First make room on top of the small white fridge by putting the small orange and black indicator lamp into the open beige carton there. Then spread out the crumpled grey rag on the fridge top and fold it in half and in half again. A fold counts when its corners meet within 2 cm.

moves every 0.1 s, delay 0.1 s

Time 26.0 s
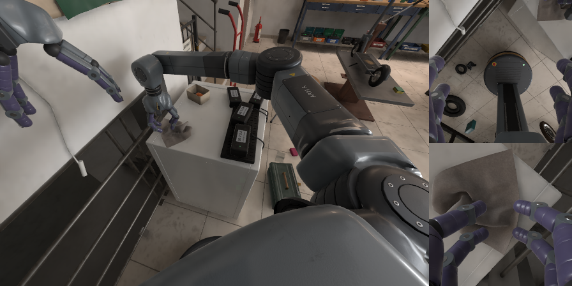C550 R439631390500600501406500466036t522473676i522528676m478527676r478472675e539551356 L419554328500600500588500548151t522588676i522412676m478412676r478588676e388487226 E472550

R500506500
R500506500
R500505500
R500505500
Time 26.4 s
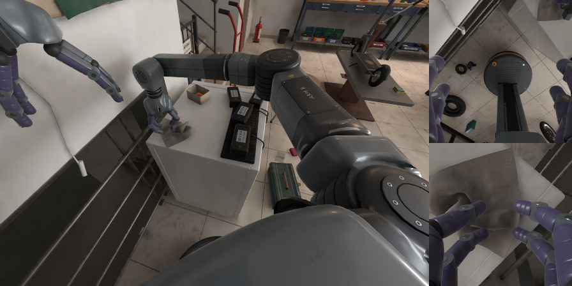C550 R439634390500600501406500466036t522473676i522528676m478527676r478472675e539553356 L419554328500600500588500548151t522588676i522412676m478412676r478588676e388487226 E472550

R500505500
R500505500
R500506501
R500506501
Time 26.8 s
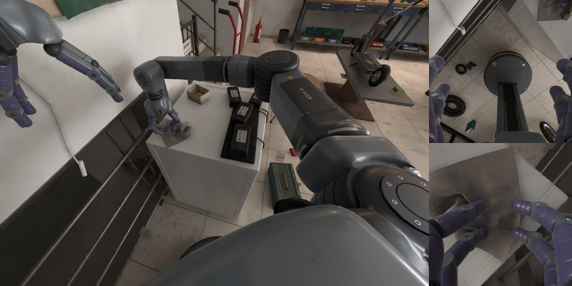C550 R439636390500600501406500466036t522473676i522528676m478527676r478472675e539554356 L419554328500600500588500548151t522588676i522412676m478412676r478588676e388487226 E472550

R500505500
R500505500
R500506500
R500506500499501500500
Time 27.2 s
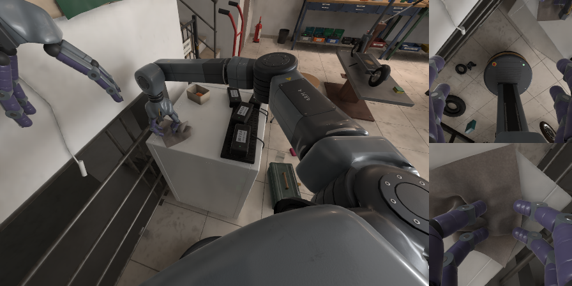C550 R439639390500600501406500466036t522473676i522528676m478527676r478472675e538555356 L419554328500600500588500548151t522588676i522412676m478412676r478588676e388487226 E472550

R500505500
R500504500500500500500
R500503500
R500500500r500500501
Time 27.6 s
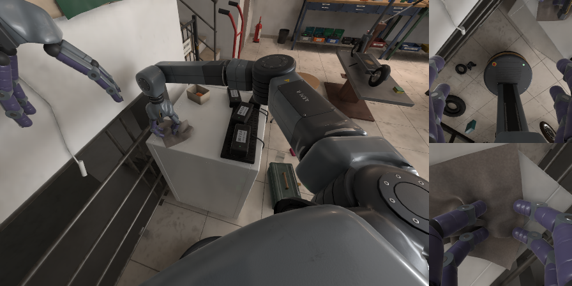C550 R439641390500600500406500467036t522473676i522528676m478527676r478472675e538556356 L419553328500600500588500548151t522588676i522412676m478412676r478588676e388487226 E472550

hold
R500500500
hold
hold
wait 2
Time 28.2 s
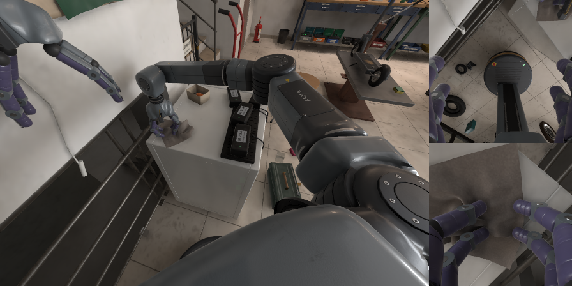C550 R439640390500600500406500467036t522473676i522528676m478527676r478473676e538556356 L419553328500600500588500548151t522588676i522412676m478412676r478588676e388487226 E472550

R500501500
R500502500
hold
R500503500
Rr500499500
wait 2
Rt500504500i500495500m500496500r500504500
hold
Rt500504500i500495500m500496500
Rt500504500i500495500m500496500r500504500
